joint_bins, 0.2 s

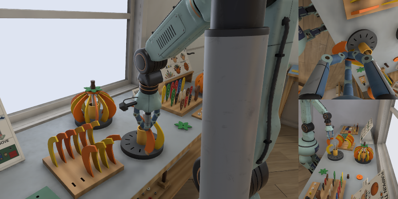R joints 18 -11 133 -6 42 36, 290 -124 177, 10 -15 -98, 65 -74 18, 1, tips 0 -8 145, 6 2 146, -10 5 147. Torso joints 260. Base. Camera -90 413 564, 53 -75 -40, -80 -60 8

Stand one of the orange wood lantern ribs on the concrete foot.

146 132 132 128 103 147 2 128 128 128 128 128 128 128 128 128 128 128 128 128
